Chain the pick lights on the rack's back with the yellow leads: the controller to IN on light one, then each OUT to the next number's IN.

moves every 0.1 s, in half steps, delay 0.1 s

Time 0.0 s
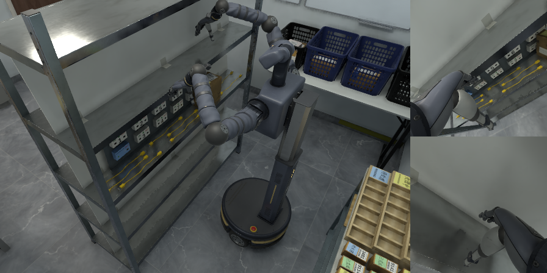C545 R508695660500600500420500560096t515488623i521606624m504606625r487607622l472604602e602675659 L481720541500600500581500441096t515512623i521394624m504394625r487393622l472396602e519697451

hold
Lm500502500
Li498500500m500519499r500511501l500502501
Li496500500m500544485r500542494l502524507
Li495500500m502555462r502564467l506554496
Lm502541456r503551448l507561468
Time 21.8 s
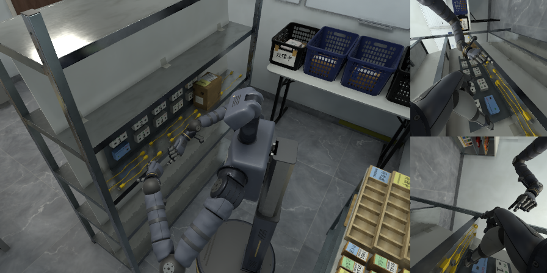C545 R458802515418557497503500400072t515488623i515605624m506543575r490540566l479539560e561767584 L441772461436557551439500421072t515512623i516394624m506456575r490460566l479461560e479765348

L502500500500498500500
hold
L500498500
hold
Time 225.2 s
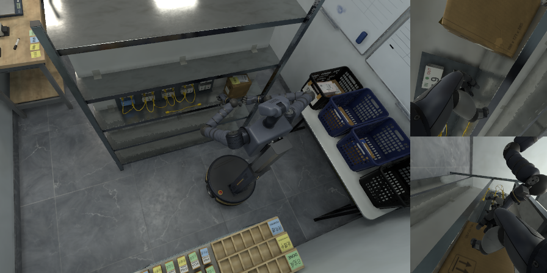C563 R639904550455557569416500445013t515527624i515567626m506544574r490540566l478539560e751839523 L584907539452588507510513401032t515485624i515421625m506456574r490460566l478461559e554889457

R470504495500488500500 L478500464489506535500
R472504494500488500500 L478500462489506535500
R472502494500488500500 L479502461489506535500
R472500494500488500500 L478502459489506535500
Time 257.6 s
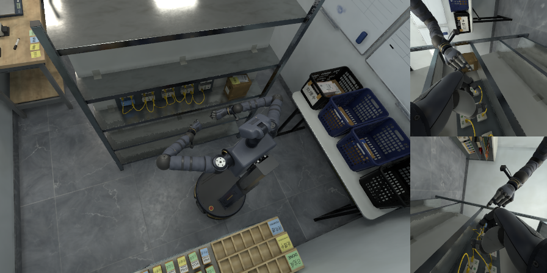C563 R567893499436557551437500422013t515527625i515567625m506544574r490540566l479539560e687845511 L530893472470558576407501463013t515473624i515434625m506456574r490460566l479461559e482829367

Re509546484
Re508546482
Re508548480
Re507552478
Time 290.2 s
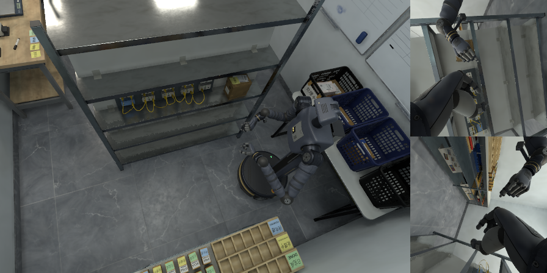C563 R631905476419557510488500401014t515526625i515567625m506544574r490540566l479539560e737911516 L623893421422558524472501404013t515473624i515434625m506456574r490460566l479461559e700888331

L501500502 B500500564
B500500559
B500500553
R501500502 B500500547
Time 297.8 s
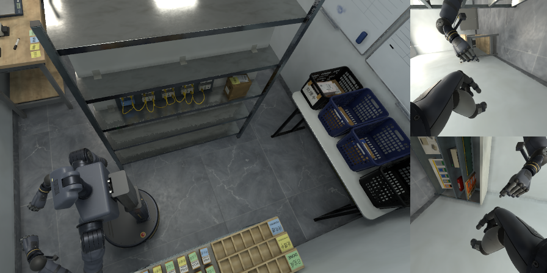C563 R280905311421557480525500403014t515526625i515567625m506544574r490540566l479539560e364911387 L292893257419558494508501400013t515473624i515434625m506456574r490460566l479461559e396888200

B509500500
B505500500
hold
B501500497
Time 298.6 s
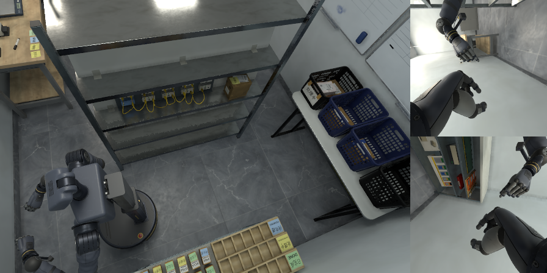C563 R277905312420557481523500403014t515526625i515567625m506544574r490540566l479539560e363911386 L288893258418558495507501400013t515473624i515434625m506456574r490460566l479461559e392888200

R499500503 B500500471
L501500502 B500500466
L499500503 B500500461
B500500456
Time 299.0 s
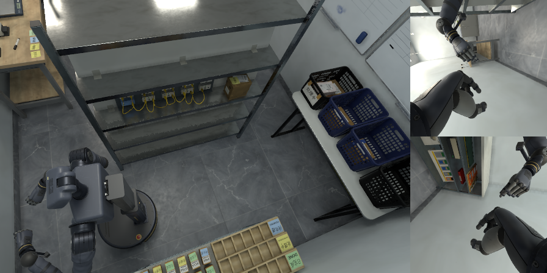C563 R277905323419557488514500401014t515526625i515567625m506544574r490540566l479539560e369911389 L283893267418558502498501400013t515473624i515434625m506456574r490460566l479461559e381888200

B500500451
B500500447
B500500443
B500500439
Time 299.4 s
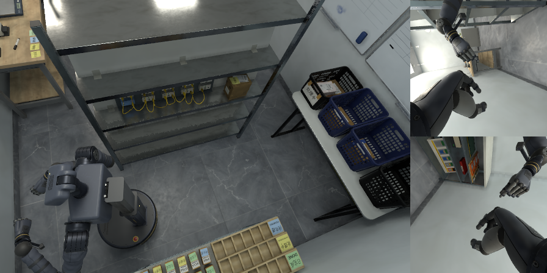C563 R279905341418557500500500400014t515526625i515567625m506544574r490540566l479539560e379911392 L277893285419558514483501401013t515473624i515434625m506456574r490460566l479461559e364888204

R501500502 B500500435
B500500431
B500500428
B500500426
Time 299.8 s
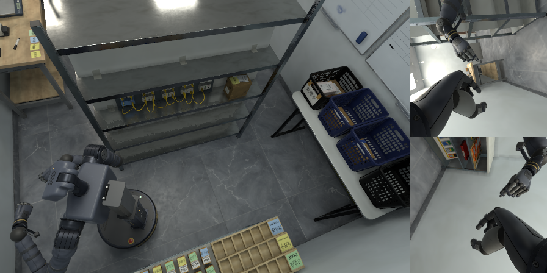C563 R287905367420557519477500403014t515526625i515567625m506544574r490540566l479539560e399911394 L272893312425558532461501408013t515473624i515434625m506456574r490460566l479461559e336888216

L501500502 B500500424
B500500421
B500500419
B500500417
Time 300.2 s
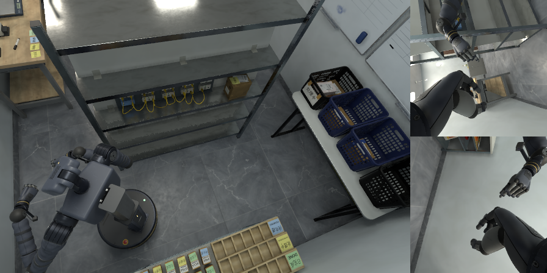C563 R299905388426557535458500409014t515526625i515567625m506544574r490540566l479539560e412911392 L274893338433558547443501418013t515473624i515434625m506456574r490460566l479461559e319888228

B500500416
B500500416
B500500415
B500500415
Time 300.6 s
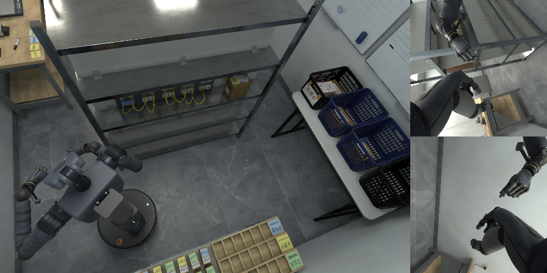C563 R320905410437557552436500423014t515526625i515567625m506544574r490540566l479539560e431911386 L283893368447558562424501435013t515473624i515434625m506456574r490460566l479461559e298888251

B500500415
B500500416
B500500417
B500500418
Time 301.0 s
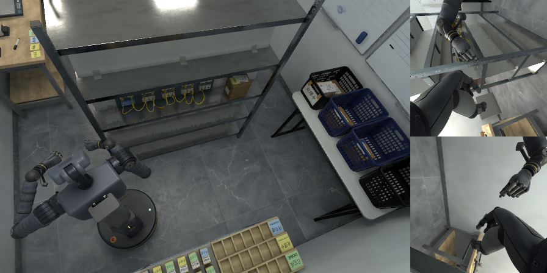C563 R350905428455557568417500445014t515526625i515567625m506544574r490540566l479539560e450911371 L302893399467558575408501460013t515473624i515434625m506456574r490460566l479461559e282888285

B500500420
B500500422
B500500425
B500500427
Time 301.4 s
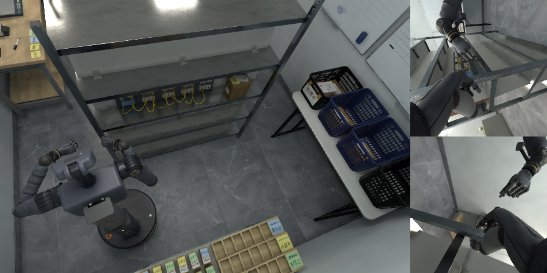C563 R378905436473557577406500467014t515526625i515567625m506544574r490540566l479539560e461911356 L325893419487558581401501483013t515473624i515434625m506456574r490460566l479461559e277888313

B500500430
B500500434
B500500438
B500500442
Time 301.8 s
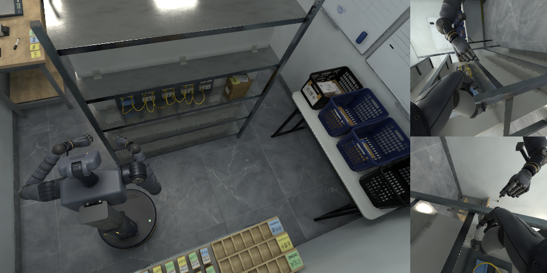C563 R403905437490557581401500487014t515526625i515567625m506544574r490540566l479539560e468911342 L347893432504558582400501504013t515473624i515434625m506456574r490460566l479461559e279888338

B500500445
B500500450
B500500454
L497498499 B500500459
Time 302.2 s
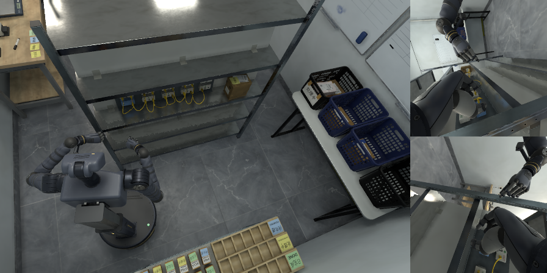C563 R420905434502557582400500502014t515526625i515567625m506544574r490540566l479539560e470911333 L365893437516558580402501519013t515473624i515434625m506456574r490460566l479461559e282888352

B500500464
R497500499 B500500470
B500500475
B500500480
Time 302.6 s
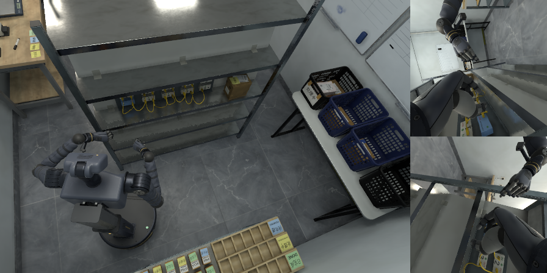C563 R433905431511557581401500513014t515526625i515567625m506544574r490540566l479539560e471911324 L378893440525558578405501530013t515473624i515434625m506456574r490460566l479461559e286888365

B500500485
R498498501 L497500499 B500500491
B500500496
R500500500
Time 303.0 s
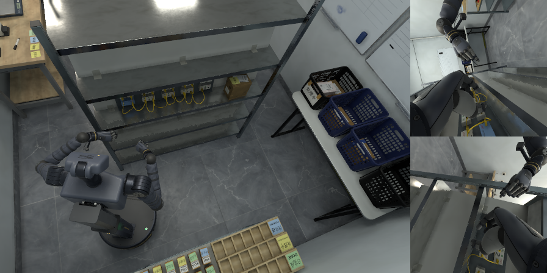C563 R438905429515557581402500518014t515526625i515567625m506544574r490540566l479539560e471911321 L384893441528558577406501534013t515473624i515434625m506456574r490460566l479461559e288888370

L500500500
hold
hold
L464520483491490491500t500501500i500499500
L426538467482480483500
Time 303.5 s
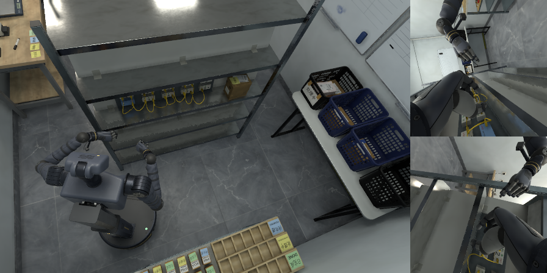C563 R438905429515557581402500518014t515526625i515567625m506544574r490540566l479539560e471911321 L384893441529558577406501534013t515473624i515434625m506456574r490460566l479461559e288888370

L412542458478478480500
L416542461479478482500e439450410
L420542468477478483500e449444421
L424538477477476483500e455438436
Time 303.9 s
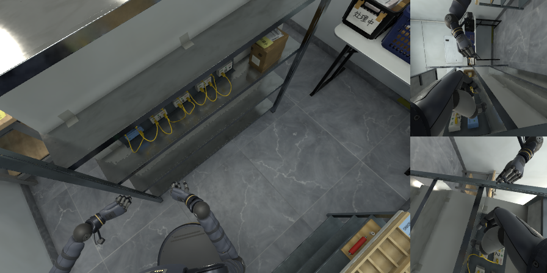C568 R449767293489557581401500487014t515526625i515567625m506544574r490540566l479539560e515773200 L380764274502565576403518487014t515474624i516433625m506456574r490460566l479461559e319741167

L436518471486476476500e479440449
L434496485486478476500e486454464
L433486489486478476500
L435486489483476474500
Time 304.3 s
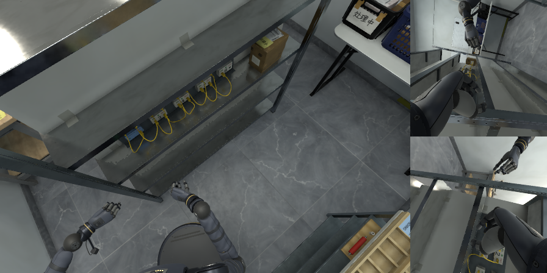C568 R450767293489557581401500487014t515526625i515567625m506544574r490540566l479539560e515773200 L364768266503574567413535465014t515474624i516433625m506456574r490460566l479461559e314728152

L437486489483476474500
L437486491486478476500
L439488490486478476500
L439488490484478476500
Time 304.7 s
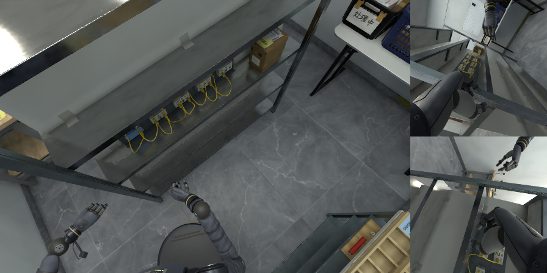C568 R450767293489557581401500487014t515526625i515567625m506544574r490540566l479539560e515773200 L352765263507580560427545449014t515474624i516433625m506456574r490460566l479461559e316727147

L443488498484478476500e496482490
L449488509486476476500e489478504
L457492524486476476500e479474520
L466494536486476476500
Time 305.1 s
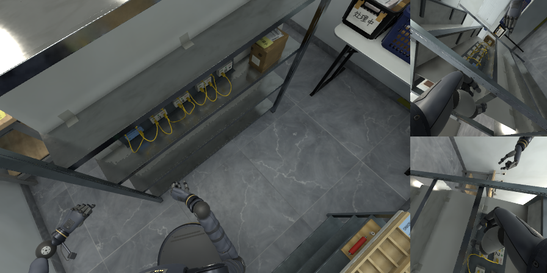C568 R450768293489557581401500487014t515526625i515567625m506544574r490540566l479539560e515773200 L339762263513585551449550430014t515474624i516433625m506456574r490460566l479461559e315723146

L469496542484478476500
L468498540485478474500
L470498538485476474500
L472498537486476476500
